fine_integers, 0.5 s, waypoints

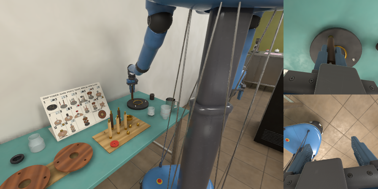R 295 -446 174, 0 0 -100, 0 -100 0, 94. L 615 343 119, 0 0 -100, 27 -96 0, 19. Base. Camera -678 364 662, 91 -8 -41, -8 -100 1
29494,-44581,17432,31413,-23,18,9400,61458,34290,11914,31102,4291,5,1889,0,0,0

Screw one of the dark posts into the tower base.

29542,-44558,17435,31410,-23,11,9400,61599,34215,11680,28716,-12694,-22,132,-6,0,3
